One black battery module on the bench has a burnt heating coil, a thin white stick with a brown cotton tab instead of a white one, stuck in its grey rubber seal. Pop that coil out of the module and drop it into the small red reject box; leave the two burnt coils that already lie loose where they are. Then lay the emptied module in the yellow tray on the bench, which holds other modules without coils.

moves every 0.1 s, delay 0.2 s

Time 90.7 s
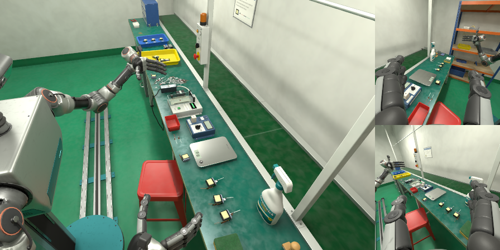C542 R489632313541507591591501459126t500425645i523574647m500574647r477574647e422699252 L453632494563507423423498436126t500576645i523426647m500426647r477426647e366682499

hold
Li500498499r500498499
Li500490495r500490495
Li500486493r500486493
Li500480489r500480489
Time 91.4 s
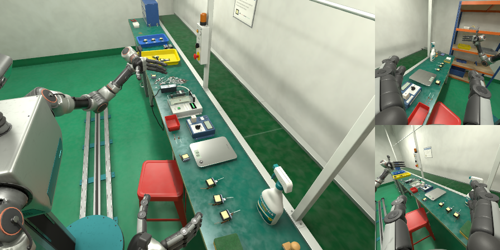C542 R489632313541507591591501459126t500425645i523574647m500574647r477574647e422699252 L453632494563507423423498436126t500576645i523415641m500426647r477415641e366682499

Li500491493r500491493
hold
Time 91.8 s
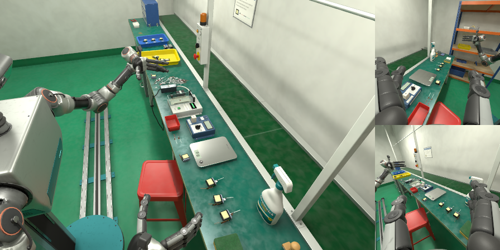C542 R489632313541507591591501459126t500425645i523574647m500574647r477574647e422699252 L453632494563507423423498436126t500576645i523399630m500426647r477399630e366682499

R505508504498502502500t500511500i500489500m500489500r500489500 Lt500488500m500512500
R509515508495505505500t500511500i500489500m500489500r500489500 Lt500489500m500512500
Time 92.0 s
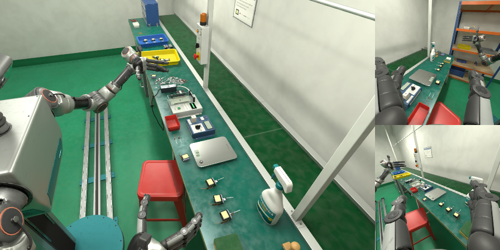C542 R489633313541508591591501459126t500426645i523572647m500572647r477572647e422699251 L453632494563507423423498436126t500574645i523398630m500428647r477398630e366682499

R514523512493507507500t500509499i500490499m500490499r500490499 Lt500490500m500511500
R517528514492509509500t500507499i500489499m500489499r500489499 Lt500492500m500511500
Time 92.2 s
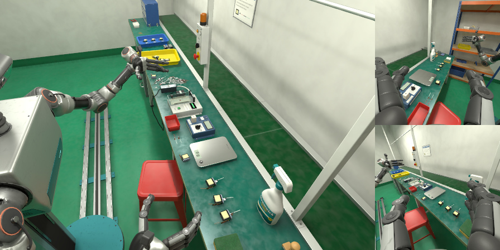C542 R491636315544512589590503456112t500434646i523563647m500563647r477563647e422699250 L453632494563507423423498436111t500566645i523398630m500437647r477398630e366682499

R519531516490510510500t500506500i500489500m500489500r500489500 Lm500511500
R520533517489510510500t500506500i500488500m500488500r500488500e508493496 Lt500494499m500511499
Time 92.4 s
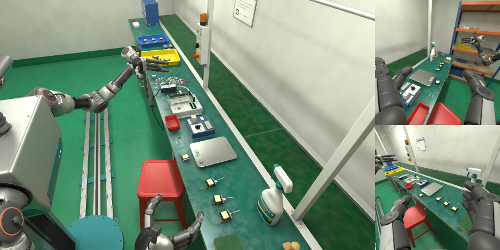C542 R495643318548521585586506450101t500438645i523557647m500557647r477557647e422698249 L453632494563507423423498436100t500561646i523398630m500443647r477398630e366682499

R520533517490510510500t500507500i500487500m500487500r500487500 Lt500493499m500511497
R520532517490511510500t500508500i500488500m500488500r500488500 Lt500492499m500512492
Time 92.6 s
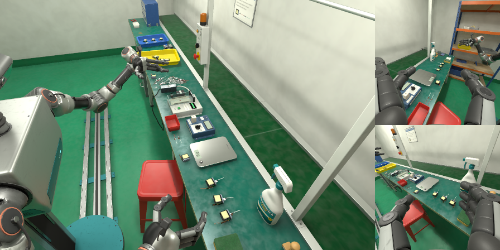C542 R499650322552531579582507443092t500441645i523550647m500550647r477550647e424696248 L453632494563507423423498436090t500558646i523398630m500450647r477398630e366682499

R520533517489511510500t500509500i500489500m500489500r500489500 Lt500492500m500513486
R520533517489510510500t500510499i500495500m500495500r500495500e520494511 Lt500491499m500512487
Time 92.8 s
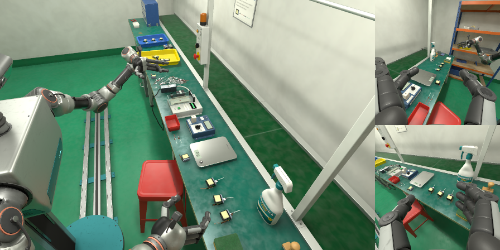C542 R504658325556541572576509436080t500445645i523542646m500542646r477542646e427694248 L453632494563507423423498436078t500554645i523398630m500458643r477398630e366682499

R520533517490510510500t500511500i500496500m500496500r500496500e522496517 Lt500491496m500511492
R521533518490511510500t500511500e523496519 Lt500490493m500510497
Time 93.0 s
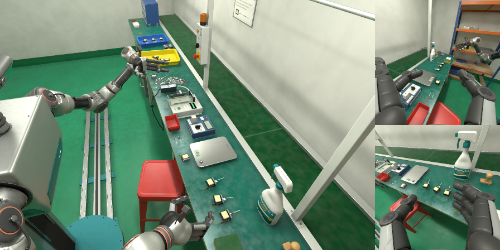C542 R508666329557551564571509430070t500450645i523538647m500538647r477538647e431693251 L453632494563507423423498436065t500550645i523398630m500467634r477398630e366682499

R521532518490511510500t500499500i500499500m500499500r500499500e524496523 Lt500491490m500510499
R520532518490510510500t500508499i500494499m500494499r500494499e524497526 Lt500489487m500506500
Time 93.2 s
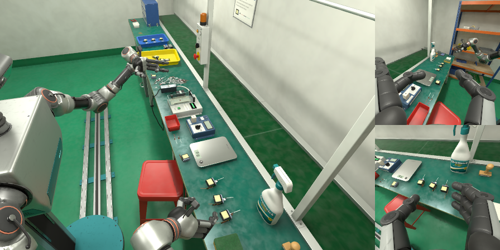C542 R513673333558560555564509424063t500456645i523536647m500536647r477536647e436692255 L453632494563507423423498436052t500543642i523398630m500473631r477398630e366682499

R520533518489510510500t500503500i500499500m500499500r500499500e523497529 Lt500489490m500505500
R521533518489510510500t500505500e522496531 Lt500491494m500504500
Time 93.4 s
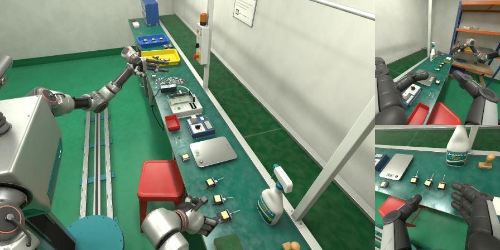C542 R518681337557568546557507418061t500457645i523535646m500535646r477535646e441692260 L453632494563507423423498436040t500536635i523398630m500478631r477398630e366682499

R521532518490510510500t500506499i500499500m500499500r500499500e521495533 Lt500493498
R520531518490510510500t500502500i500502500m500502500r500502500e520494532 Lt500495500
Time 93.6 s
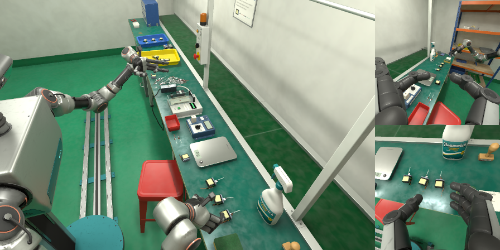C542 R522688340554576536550504414056t500460645i523534646m500534646r477534646e446691267 L453632494563507423423498436032t500530629i523398630m500480631r477398630e366682499

R518529517491509509500e522487526 Lt500493501
R515524513492508507500i500502500m500502500r500502500e520483515
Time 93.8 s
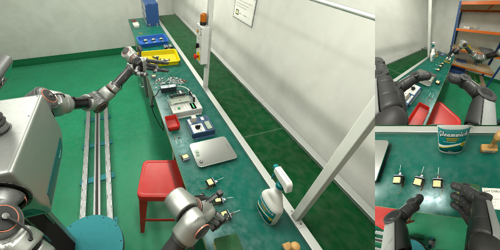C542 R527696344550583526543501410053t500463645i523534646m500534646r477534646e450690275 L453632494563507423423498436027t500527628i523398630m500482631r477398630e366682499

R511517508495505505500e516484508 Lt500495500
R506509505497503503500e509489503 Lt500499499m500503499
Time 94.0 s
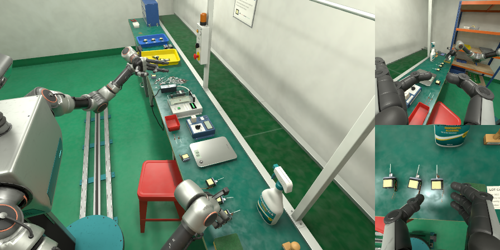C542 R530702347547587517538498407055t500462645i523535646m500535646r477535646e454686278 L453633494563507423423498436024t500523629i523398630m500482631r477398630e366682499

Lt500496497i500501501m500509495r500501501
Lt500500499i500499499m500502499r500499499
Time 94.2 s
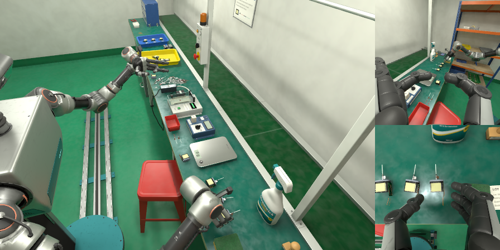C542 R532704348545588514535496407056t500462645i523536646m500536646r477536646e457683279 L453632494563507423423498436021t500521629i523398630m500482631r477398630e366682499

Lt500499500m500497501
hold
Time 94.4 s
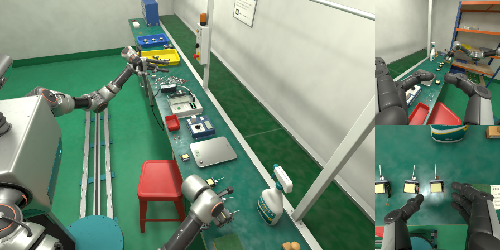C542 R532704348545588513535496406056t500462645i523536646m500536646r477536646e457683279 L453632494563507423423498436015t500520628i523399631m500487628r477399631e366682499

R501501500500500502500 Lt500499501i500498498r500498498
R502502501499500504500e506493503
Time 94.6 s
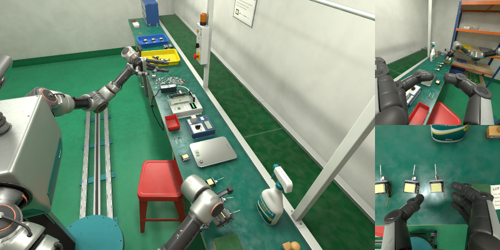C542 R532704348545588513535496406056t500462645i523536646m500536646r477536646e457683279 L453632494563507423423498436019t500520628i523399631m500484630r477399631e366682499

R504504502498500508500e512485506
R506507502496500513500e517478512
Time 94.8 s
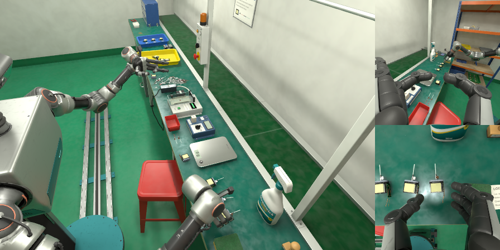C542 R532704349542590513535497407056t500462645i523536646m500536646r477536646e458682280 L453632494563507423423498436020t500520629i523399631m500482630r477399631e366682499

R507508503495500515500e519475518
R508510503495501516500e519474521
